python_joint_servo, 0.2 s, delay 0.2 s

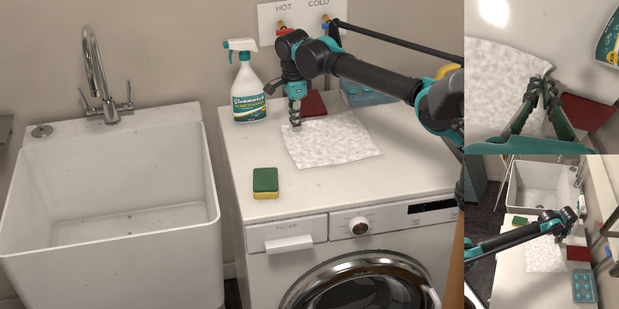R joints -74 61 94 0 90 114, 451 814 871, 0 0 -100, 64 77 0, 6. Camera -796 -5 1854, 61 53 -59, 60 -79 -9
arm.servo_j([-1.296, 1.070, 1.634, 0.000, 1.569, 1.991])
arm.gripper.move(0.006)

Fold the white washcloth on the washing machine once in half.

arm.servo_j([-1.298, 1.053, 1.644, 0.000, 1.564, 1.994])
arm.gripper.move(0.000)
